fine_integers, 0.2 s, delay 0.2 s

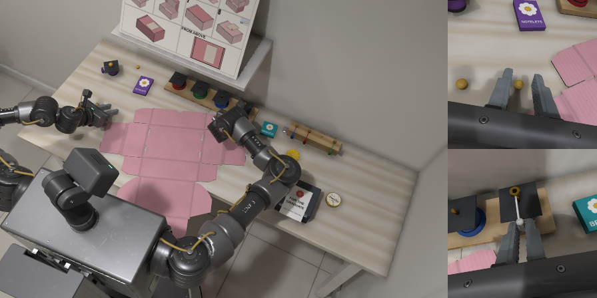R 698 -168 833, 76 -5 -64, -6 -100 0, 11. L 546 294 817, 77 -22 -60, -27 -96 0, 28. Camera -146 -412 2138, 46 16 -87, 38 -93 3
69767,-16763,83333,28247,-913,13139,1059,54590,29375,81709,26768,-3738,13433,2823

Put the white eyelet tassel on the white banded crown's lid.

69843,-16823,82960,28248,-915,13145,2,54584,29362,81721,26767,-3755,13423,2823
